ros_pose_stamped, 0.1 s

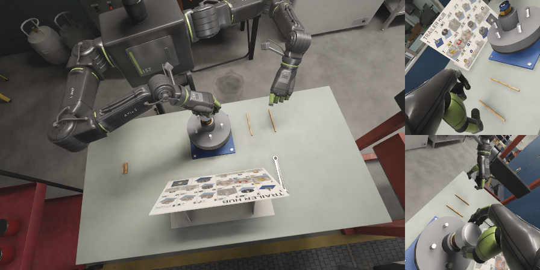R 324 118 1092, 1 2 -100, 16 99 3, 46, tips 15 15 124, 25 76 125, 6 76 125, -10 43 56, -22 41 51. L 321 406 1015, 0 1 -100, -76 65 0, 27, tips 16 -18 107, 16 -76 108, 7 -43 74, -10 -40 66, -21 -39 60. Base. Camera 714 67 1761, -41 2 -91, 29 95 -11
right_pose: {position: {x: 0.3243, y: 0.1183, z: 1.0920}, orientation: {x: 0.079, y: 0.997, z: 0.013, w: 0.002}}
right_gripper: {position: 0.0458}
right_thumb: {thumb_x: 0.0153, thumb_y: 0.0150, thumb_z: 0.1245}
right_index: {index_x: 0.0246, index_y: 0.0759, index_z: 0.1253}
right_middle: {middle_x: 0.0062, middle_y: 0.0756, middle_z: 0.1252}
right_ring: {ring_x: -0.0100, ring_y: 0.0430, ring_z: 0.0558}
right_little: {little_x: -0.0217, little_y: 0.0415, little_z: 0.0508}
left_pose: {position: {x: 0.3208, y: 0.4060, z: 1.0154}, orientation: {x: -0.420, y: 0.907, z: 0.002, w: 0.003}}
left_gripper: {position: 0.0272}
left_thumb: {thumb_x: 0.0157, thumb_y: -0.0177, thumb_z: 0.1068}
left_index: {index_x: 0.0162, index_y: -0.0763, index_z: 0.1076}
left_middle: {middle_x: 0.0065, middle_y: -0.0434, middle_z: 0.0738}
left_ring: {ring_x: -0.0098, ring_y: -0.0403, ring_z: 0.0657}
left_little: {little_x: -0.0214, little_y: -0.0393, little_z: 0.0600}
base: {forward: 0.0000, left: 0.0000, turn_left: 0.000}

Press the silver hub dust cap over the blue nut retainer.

right_pose: {position: {x: 0.3245, y: 0.1184, z: 1.0910}, orientation: {x: 0.079, y: 0.997, z: 0.013, w: 0.002}}
right_gripper: {position: 0.0308}
right_thumb: {thumb_x: 0.0172, thumb_y: 0.0429, thumb_z: 0.1183}
right_index: {index_x: 0.0227, index_y: 0.0615, index_z: 0.1224}
right_middle: {middle_x: 0.0060, middle_y: 0.0621, middle_z: 0.1214}
right_ring: {ring_x: -0.0101, ring_y: 0.0436, ring_z: 0.0553}
right_little: {little_x: -0.0213, little_y: 0.0415, little_z: 0.0507}
left_pose: {position: {x: 0.3206, y: 0.4067, z: 1.0150}, orientation: {x: -0.421, y: 0.907, z: 0.002, w: 0.002}}
left_gripper: {position: 0.0278}
left_thumb: {thumb_x: 0.0156, thumb_y: -0.0173, thumb_z: 0.1071}
left_index: {index_x: 0.0164, index_y: -0.0768, index_z: 0.1076}
left_middle: {middle_x: 0.0065, middle_y: -0.0435, middle_z: 0.0731}
left_ring: {ring_x: -0.0098, ring_y: -0.0403, ring_z: 0.0658}
left_little: {little_x: -0.0212, little_y: -0.0395, little_z: 0.0596}
